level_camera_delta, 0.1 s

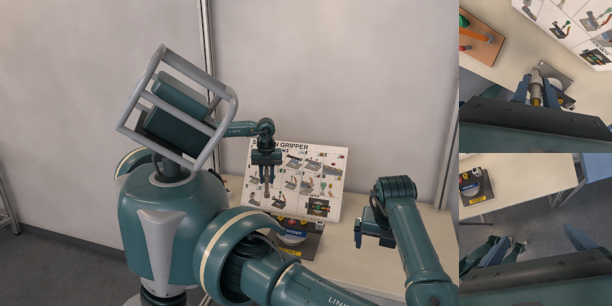R 332 540 657, 17 92 35, 90 -1 -44, 110. L 105 618 1174, -1 100 0, 100 1 -7, 26. Base. Camera 1644, -2 39 92, 100 6 0

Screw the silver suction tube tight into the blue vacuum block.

R500500500500500500500 L534498457500458499474
